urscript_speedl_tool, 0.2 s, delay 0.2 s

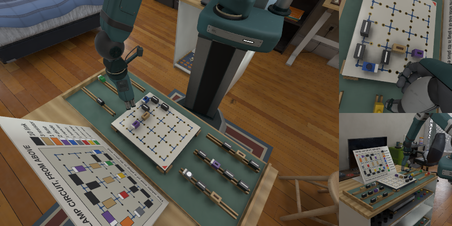R -143 500 433, -19 80 57, 26 60 -76, 15, tips 15 42 124, 22 71 100, 5 74 105. Base. Camera 599, 4 83 56, 100 -5 0

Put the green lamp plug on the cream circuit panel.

speedl(in_tool([-0.075, -0.087, 0.067, 0.00, 0.38, 0.50]), a=5)
rq_move(215)
set_thumb([0.000, 0.000, 0.000])
set_index([0.000, 0.000, 0.000])
set_middle([0.000, 0.000, 0.000])
set_base([0.000, 0.000, 0.00])
